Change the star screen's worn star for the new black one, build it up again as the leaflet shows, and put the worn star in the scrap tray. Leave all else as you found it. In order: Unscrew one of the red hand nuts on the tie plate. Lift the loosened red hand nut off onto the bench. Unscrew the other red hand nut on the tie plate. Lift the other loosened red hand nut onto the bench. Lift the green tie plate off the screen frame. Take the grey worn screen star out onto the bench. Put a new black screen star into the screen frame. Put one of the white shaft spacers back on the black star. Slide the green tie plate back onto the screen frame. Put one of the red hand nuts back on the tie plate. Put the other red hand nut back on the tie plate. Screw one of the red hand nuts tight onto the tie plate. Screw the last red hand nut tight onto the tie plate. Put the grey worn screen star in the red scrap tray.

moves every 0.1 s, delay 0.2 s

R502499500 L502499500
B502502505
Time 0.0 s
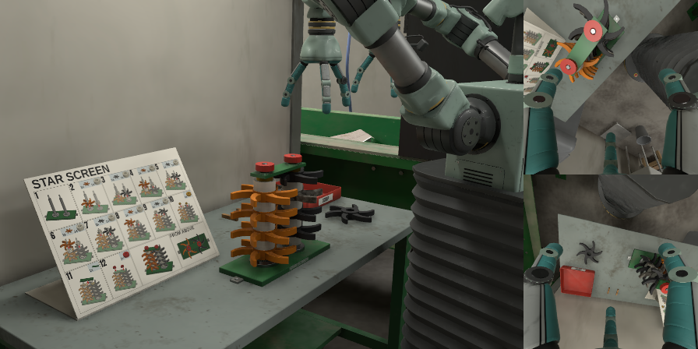C514 R583534621500600500418500443142t500418647i571541647m429541647e644494652 L534537564500600500582500557142t500582647i571459647m429459647e538481494

B509508519
L500499499 B517516537
B523523552
B527527561
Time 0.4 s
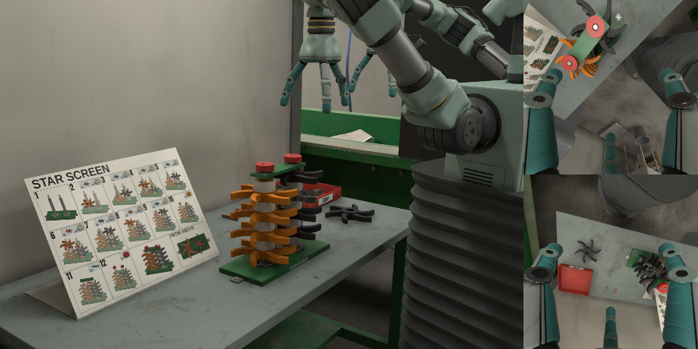C514 R577534619499600500421499439142t500418647i571541647m429541647e633494653 L531536559499600500579500561142t500582647i571459647m429459647e536481490

B530529565
B529528563
R505497498 B524524555
B517517540
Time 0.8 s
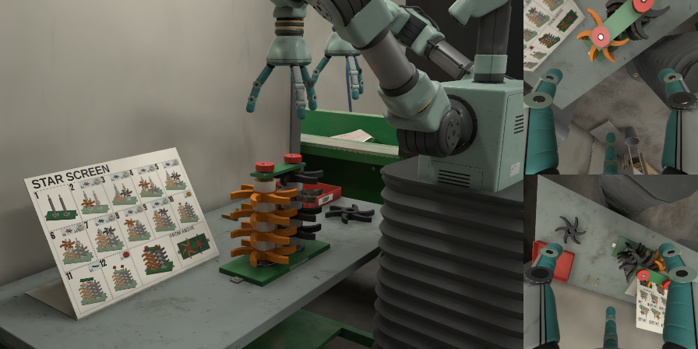C514 R550535609501600500431500427142t500418647i571541647m429541647e607494652 L513537543501600500569500573142t500582647i571459647m429459647e533481477

B509509522
hold
hold
hold
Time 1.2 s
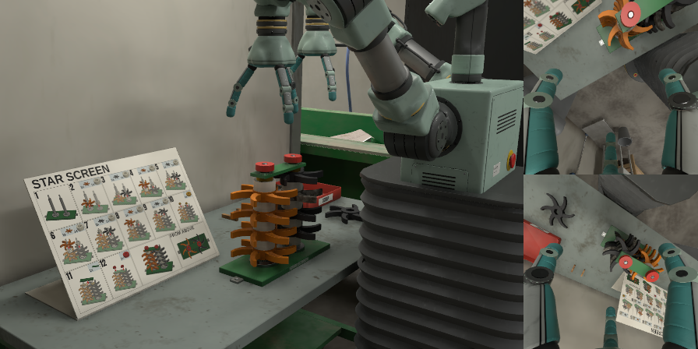C514 R536534600501600500439501421142t500418647i571541647m429541647e585494649 L506537531501600500561499579142t500582647i571459647m429459647e532481465

hold
hold
hold
hold
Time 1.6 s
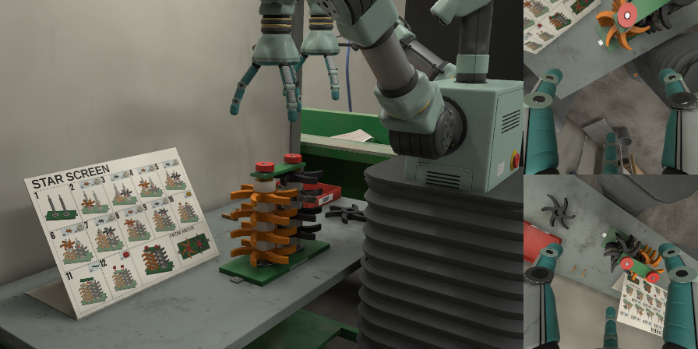C514 R537534601500600500439500421142t500418647i571541647m429541647e585494649 L508537532500600500561500579142t500582647i571459647m429459647e532481466

hold
hold
hold
hold
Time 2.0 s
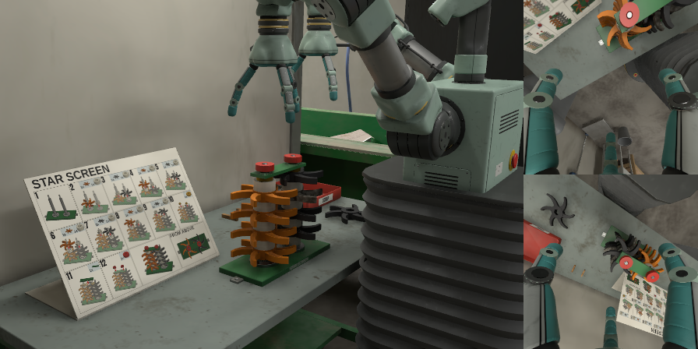C514 R537534601500600500439500421142t500418647i571541647m429541647e584494649 L507537531500600500561500579142t500582647i571459647m429459647e532481466

hold
hold
hold
L502498500
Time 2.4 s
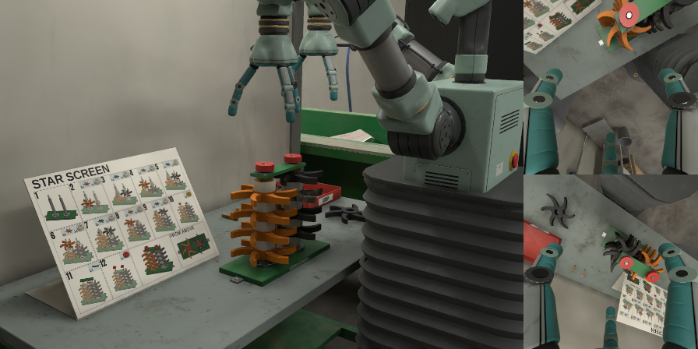C514 R537534601500600500439500421142t500418647i571541647m429541647e584494649 L507537531500600500561500579142t500582647i571459647m429459647e532481466

L501497498500499501500
L499497495501498501500
L497496491502496501500
L496496488503494501500
